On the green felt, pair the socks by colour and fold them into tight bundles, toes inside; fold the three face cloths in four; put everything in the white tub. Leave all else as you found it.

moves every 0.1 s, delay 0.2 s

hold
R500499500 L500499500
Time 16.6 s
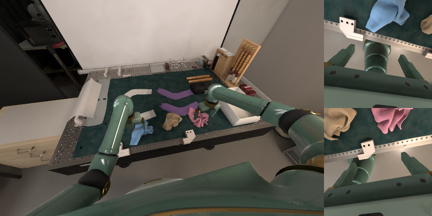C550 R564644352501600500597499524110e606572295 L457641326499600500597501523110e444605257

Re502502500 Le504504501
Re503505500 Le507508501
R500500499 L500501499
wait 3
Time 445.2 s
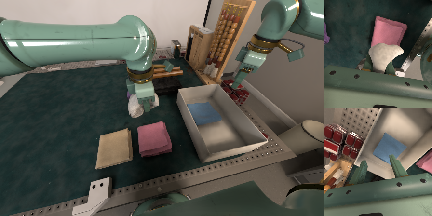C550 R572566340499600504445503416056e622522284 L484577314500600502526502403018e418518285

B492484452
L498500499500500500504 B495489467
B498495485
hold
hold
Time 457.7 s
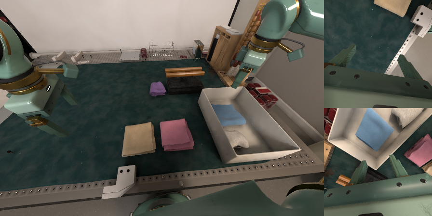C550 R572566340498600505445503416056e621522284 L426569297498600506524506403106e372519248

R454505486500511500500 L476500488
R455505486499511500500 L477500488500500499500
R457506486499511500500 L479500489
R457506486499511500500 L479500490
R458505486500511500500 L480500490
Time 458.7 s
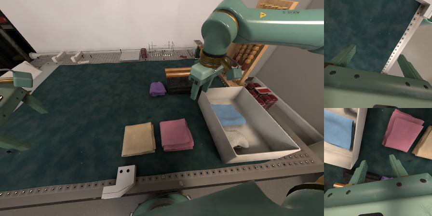C550 R530572326501600503419503441059e598517305 L406568287499600506524506403106e364526227

R461511487500509499500 L486498493
R461512486500509500500 L487498494
R461513485500509500500 L488498494
R461513485500509499500 L489498494
R461513486500509499500 L489498494
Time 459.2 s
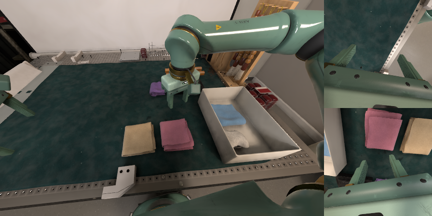C550 R509578319504600503410504456055e578519314 L399568283499600506524506403106e363528221

R462513487500509499500 L490499494
R463514486500509499500 L490499495
R463515485500508499500 L490498495
R463516486500508499500 L491498495
R464516487500507499500 L491498496
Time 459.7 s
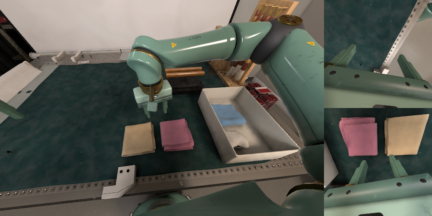C550 R489586312507600502405507471055e556524318 L393567281499600506524506403106e362529216

R467516488501507499500 L492499496
R471517489501506499500 L493499496
R475517491501504499500 L493499496
R478517493500503499500 L494499496
R479517494501503499500 L495499496
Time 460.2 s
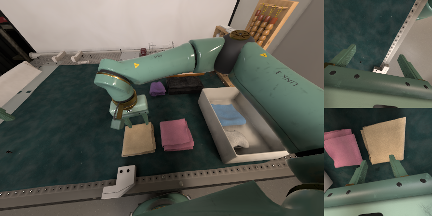C550 R473595306510599501402510482055e537530316 L389567279499600506524506403106e362531213

R480517495501502499500 L496499496
R482517495501502499500 L496499497
R484517496 L496499498
R486519496500501499500 L497499498
R489518497 L498500498
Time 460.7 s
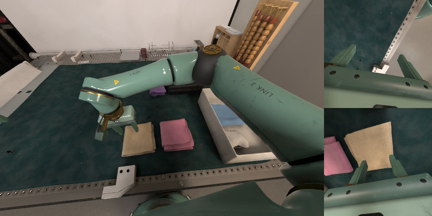C550 R463604303513599502402513486055e525536312 L387566277499600506524506403106e362532210

R493512498 L499500498
R498504499501500500500
hold
hold
hold
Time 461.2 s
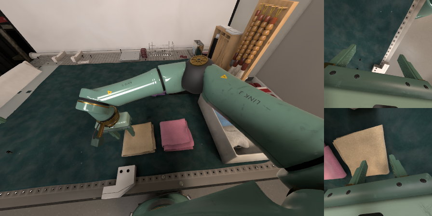C550 R459609302514599502402514487055e521539310 L386567277499600506524506403106e362532209

R500499500
R500502500
R500507499
R499511499
R499511499
R500511500
R500512499
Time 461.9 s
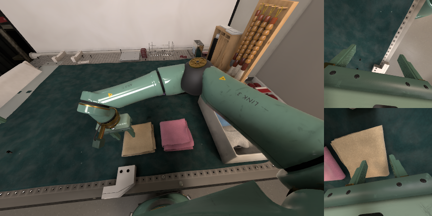C550 R459612302514599502402514486055e520542310 L386567277499600506524506403106e362532210

R500512499
R500511499
R501508500
R501504500
hold
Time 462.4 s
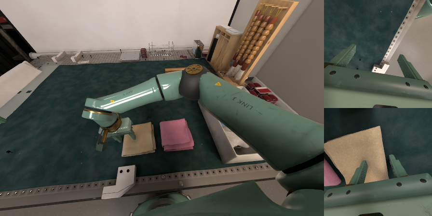C550 R459618302514599502402514486055e520545309 L386567277499600506524506403106e362532210

hold
R502501500500500500488
R504501500500500500477
R505501500
R504501500500500501490
R505502500
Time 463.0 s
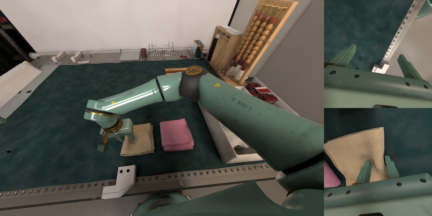C550 R460619302514599502402515487032e520545310 L386567277499600506524506403106e362532210

R504502501500500501490
R505502501500500500490
R504503501500500500490
R505503501500500500491
R505503501500500501492
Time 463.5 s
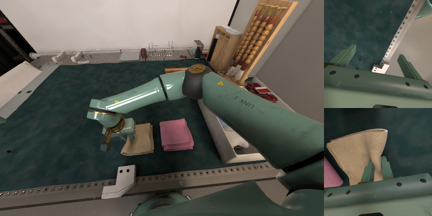C550 R462618302514599502402514487016e522545311 L386567277499600506524506403106e362532210

R504503501499500500492
R503503500499500500492
R502503500500500500500
hold
hold
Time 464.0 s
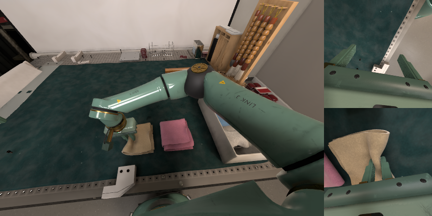C550 R463618302514599502402514487015e524545311 L386567277499600506524506403106e362532210

hold
R502497501
R503491501
R504486501500500501500
R504483500
R504481500500500501500
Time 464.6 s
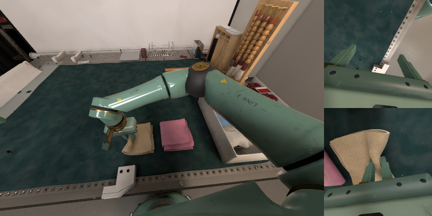C550 R464616303514599502402514487015e525543312 L386567277499600506524506403106e362532209

R505480500499499501500
R506479500499499502500
R508478500499498502500
R510476501500497502500
R512475502499495502500
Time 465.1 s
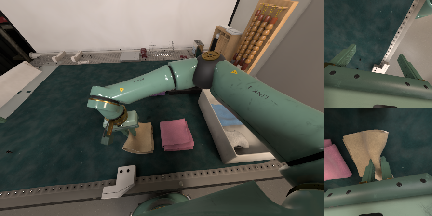C550 R466606303511599501402511486015e530536314 L386567277499600506524506403106e362532209

R513474503499494503500
R514474503499493503500
R515475504499492503500
R516477504499492502500
R518479505499492502500
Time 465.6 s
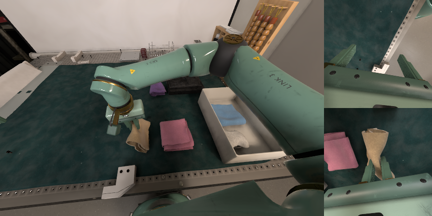C550 R473593304506600501403506476015e541528317 L386567277499600506524506403106e362532209

R520480506499492501500
R522480507499491501500
R523479508500490501500
R524478510500489501500
R525479511500488501500
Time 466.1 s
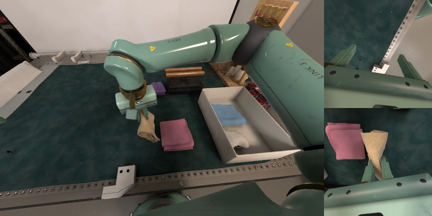C550 R483582308502600500408502462016e554521317 L386567277499600506524506403106e362532209

R526480513500487501500
R527481513500487501500
R528482513500487501500
R529483512500487500500
R530486513500487500500
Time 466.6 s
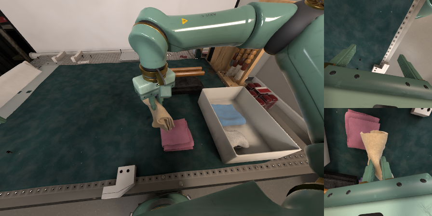C550 R496572315500600501418500442015e570514315 L386567277499600506524506403106e362532209

R530488513501487500500
R529491513501487500500
R529493513500488500500
R530494513500488499500
R531495513500488499500
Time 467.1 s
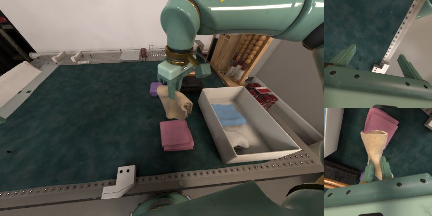C550 R511565322499600502434500425015e584512310 L386567277499600506524506403106e362532209

R531495514500487500500
R532496515499487500500
R532496515499487499500
R533496515499487499500
R533496516499487499500
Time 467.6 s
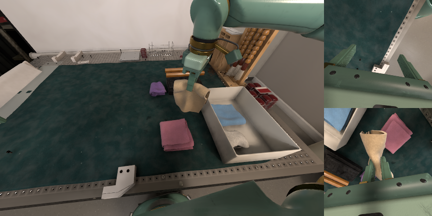C550 R527563329499600500453499412014e597512304 L386567277499600506524506403106e362532209

R533496516499487500500
R532497515499487500500
R532497514499488499500
R531498513499489499500
R530499513499489500500
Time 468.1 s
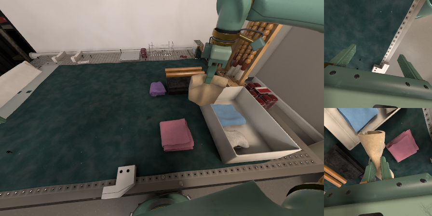C550 R544562338499600497475497403014e605512298 L386567277499600506524506403106e362532209

R529500512499490500500
R527500511499491500500
R525500510499492499500
R525501509499493499500
R524502508499494500500
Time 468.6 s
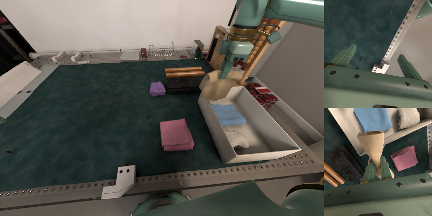C550 R559562344500600495493495400013e610513294 L386567277499600506524506403106e362532209

R523504508499494500500
R522505508499494500500
R521506508499494500500
R520506507499495500500
R519506506499495500500
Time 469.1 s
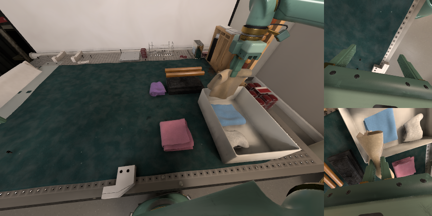C550 R571564349500600493504493400013e612515292 L386567277499600506524506403106e362532209

R518506505499496500500
R516506504499497500500
R510504502500498500500
hold
hold
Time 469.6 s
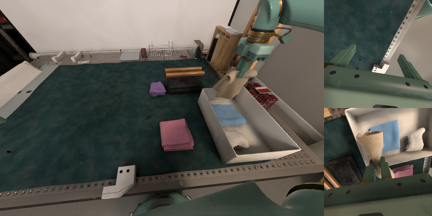C550 R580567352501600491511491401013e613516292 L386567277499600506524506403106e362532209

R500499499
hold
R500502500
R500511502
R500521504
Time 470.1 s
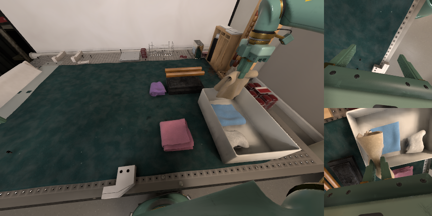C550 R580567352501600491511491401013e614517291 L386567277499600506524506403106e362532209

R500527505
R500527504
R501524502
R501521501
R501520500
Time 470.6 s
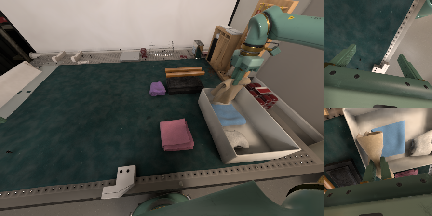C550 R581580354501600491511491401013e613522293 L386567277499600506524506403106e362532209

R500520499
R501518495502500500500
R502516491505500501500
R503514486508500501500
R503513482510499501500
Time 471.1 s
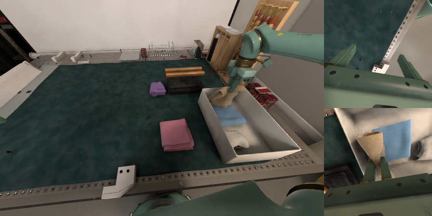C550 R581590352501600494511494401013e616526292 L386567277499600506524506403106e362532209

R503513480511500502500
R503513480511500502500
R502513483510500502500
R501513485508500501500
R501514487508500501500
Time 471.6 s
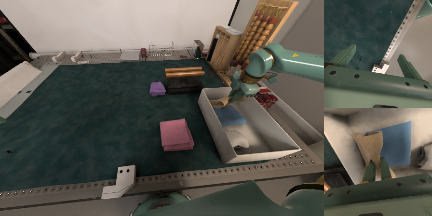C550 R582597343498599513511513401013e627534278 L386567277499600506524506403106e362532210

R501513488508500501500
R501512488507500501500
R501511489507500501500
R501510490507500501500
R501509490507500501500
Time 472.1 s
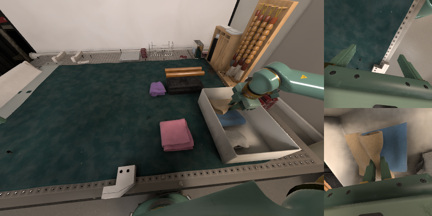C550 R583604337497597525511526404013e631538268 L386567277499600506524506403106e362532210

R501509490506500501500
R502509491506500501500
R502507492505500501500
R501506493505500501500
R501504495
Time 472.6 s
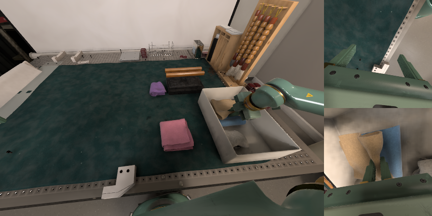C550 R584609332495593535510536407013e634541259 L386567277499600506524506403106e362532210

hold
hold
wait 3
R499499500
hold
hold
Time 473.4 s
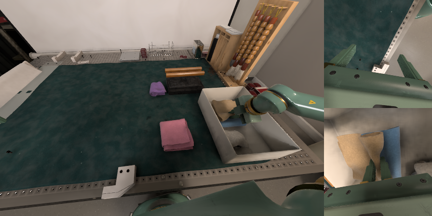C550 R584610331495592538510538408013e634542257 L386567277499600506524506403106e362532210

hold
R500500496500500500514
R500500493500500500531
R501499491
R501498492499500500508
R501498494
